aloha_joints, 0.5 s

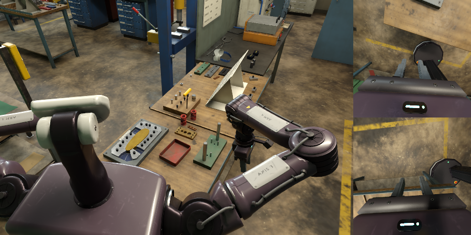R joints 133 58 -139 104 -85 13 59, 439 -393 1074, -7 -18 -98, -93 38 0, 40. L joints 125 67 -119 134 -83 12 -36, 349 255 1065, 0 0 -100, -18 -98 0, 31. Torso joints 807. Base. Camera -204 -219 1826, 76 12 -63, 14 -99 -2
[2.180, 1.168, -2.079, 2.338, -1.451, 0.204, -0.624, 0.28, 2.328, 1.004, -2.422, 1.818, -1.477, 0.225, 1.030, 0.36, 0.807, 0.000, 0.000, 0.000]

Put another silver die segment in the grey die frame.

[2.180, 1.171, -2.080, 2.337, -1.451, 0.203, -0.629, 0.28, 2.328, 1.002, -2.421, 1.819, -1.477, 0.226, 1.033, 0.36, 0.807, -0.044, -0.116, 0.037]
